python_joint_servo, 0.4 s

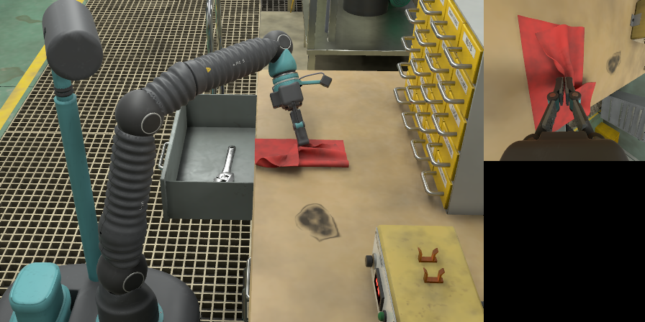R joints -39 7 81 -40 100 29, 494 166 199, 28 -59 -76, 0 -79 62, 2. Torso joints 152. Camera 402 -1144 1044, -3 82 -57, 100 4 0
arm.servo_j([-0.688, 0.130, 1.416, -0.701, 1.745, 0.513])
arm.gripper.move(0.002)
torso.move(0.152)

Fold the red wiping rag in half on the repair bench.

arm.servo_j([-0.693, 0.142, 1.391, -0.662, 1.721, 0.531])
arm.gripper.move(0.000)
